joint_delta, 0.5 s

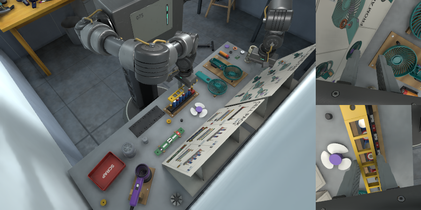R joints 105 -3 -108 120 -67 5 115, 361 -6 130, 0 -1 -100, -99 -12 0, 28. L joints 113 42 -127 105 -65 11 83, 513 339 141, 0 0 -100, -92 -39 0, 28. Torso joints 730. Base. Camera 783 -410 924, -45 27 -85, 59 80 -6

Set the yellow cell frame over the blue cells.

R475493484497502473500472 L500500500500500500500500 B500500500
